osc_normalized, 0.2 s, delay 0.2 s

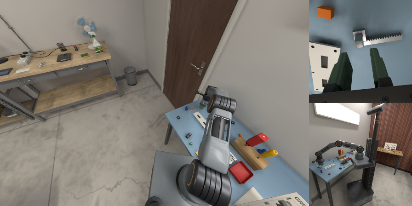R 641 -158 883, 0 0 -100, 84 -54 0, 32. Base. Camera 15 178 1617, 63 10 -77, 16 -99 0

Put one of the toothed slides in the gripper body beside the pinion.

[0.045, 0.063, -0.055, 0.000, 0.000, 0.000, 0.33, 0.000, 0.000, 0.000]
